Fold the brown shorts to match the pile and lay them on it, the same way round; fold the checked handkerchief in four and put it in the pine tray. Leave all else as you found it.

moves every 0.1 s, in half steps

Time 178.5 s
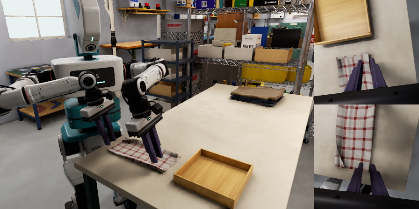C521 R449614452520598503440515422020e365561424 L499615419527596501441518421020e499549491

R498500498500500500500
hold
R502500502500500500540 L502500504500502500516
R504500504500500500540 L503494510498508500500
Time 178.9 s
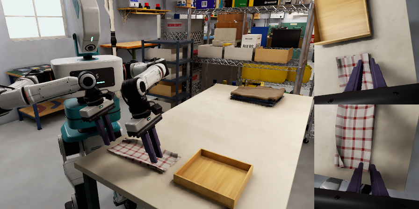C521 R449614452520598503439515422020e365561424 L499615419527596501440518422020e499549492

R505500508500500500540 L507488517498514500500
R507498512500500502540 L510486525496520502500e547478533
R507498514500498502540 L510486527496524502500
R509498513500500502521 L512488531496524500500
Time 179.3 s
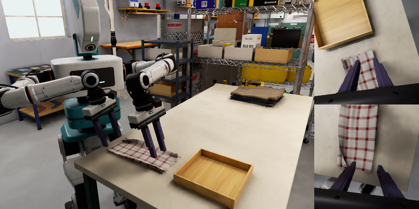C521 R451613454519598503440514421060e368561424 L501612424526596493428515432036e509545499

R507498516 L510486531496526500500
R509498515500500502500 L513484533496528502500
R509500515 L513482535496530502500
R509500517 L515484539496532500500
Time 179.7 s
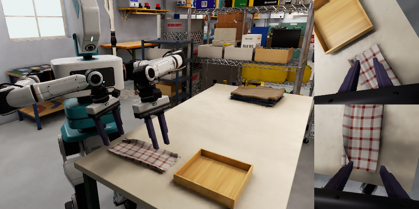C521 R453613458517598503439513422075e372560425 L504609432524596484415512449036e519542509

R509498517500500502500 L515484543496534500500
R509498517 L513486545496536502500
R509498517498498502500 L513492545496536502500
R509498517498500502500 L513494545496536500500
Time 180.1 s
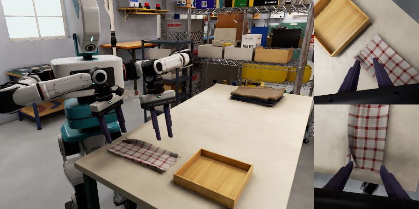C521 R455613461516599503440512421075e376559426 L506606440518595476405511470036e530542523

R511498517500500504500 L516496547494536500500
R511502517 L516498547494536502500
R509504517 L515500545496536502500
R509506515500500502500 L514500547496536502500
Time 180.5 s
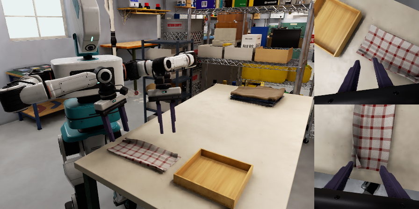C521 R457613465514599503439511421075e380558427 L510605451509594467400509500036e537546539

R509508515 L512500547494536502500
R509510515 L514500547494536500500
R509512515500500502500 L511500543496534500500
R507512516 L509500541496532500500
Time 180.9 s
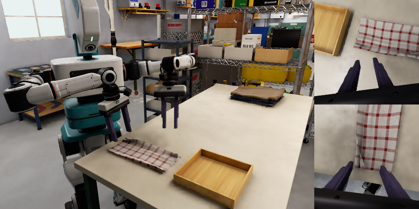C521 R459615468512599503439510421075e384559428 L512605460499592461404509526036e541551555

R507514514 L511502539496532500500
R507514514 L511502539496530502500
R505512512500500502500 L509500535496528502500
R505512510 L509500533496526500500
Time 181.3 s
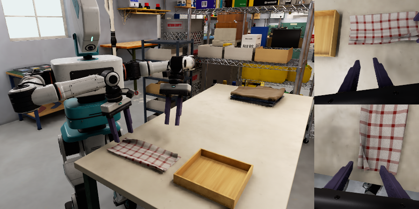C521 R460618471512599503439510421075e387560429 L513605468490591460411510544036e541555567

R505512508 L508502531498524500500
R504510506 L508504529498522500500
R502508506498500502500 L506502524498518500500
R502506504 L503500514498510500500
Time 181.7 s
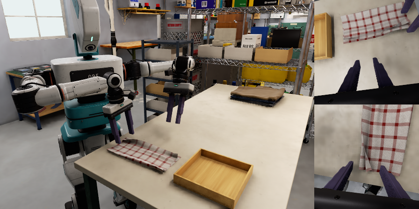C521 R461620473510599503439508421075e389561430 L515606474483590460420511559036e540557575

R502502502500500500500
R500500500
hold
hold
R500506498
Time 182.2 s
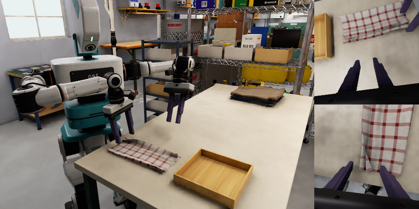C521 R461620473511599503439509421075e390561430 L515606475483590460420511559036e540558575

R500510498
R502512496
R502512496
hold
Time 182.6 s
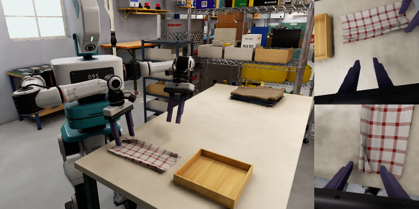C521 R461623472511599503439509421075e389562430 L515606475483590460420511559036e540558575

R500502500
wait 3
R500502500
R500504500
R500504500
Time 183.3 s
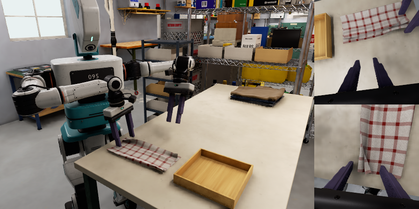C521 R461623472511599503439509421075e389563430 L515606475483590460420511559036e540558575

R498504496
R493504492
R489504487
R487504481
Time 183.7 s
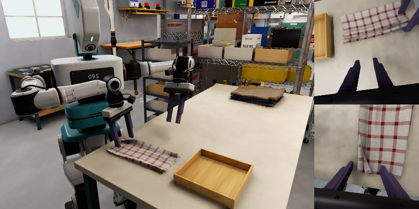C521 R460624470511599502439509421075e388563429 L515606475483590459420511559036e540558575

R486504479
R487502481
R489502487
hold
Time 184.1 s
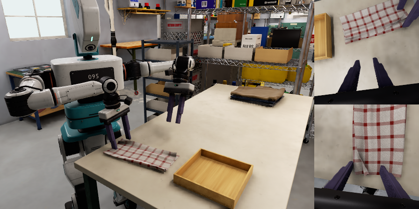C521 R458624467511599503439509421075e384563428 L515606475483590460420511559036e540558575

R498502498
hold
hold
hold
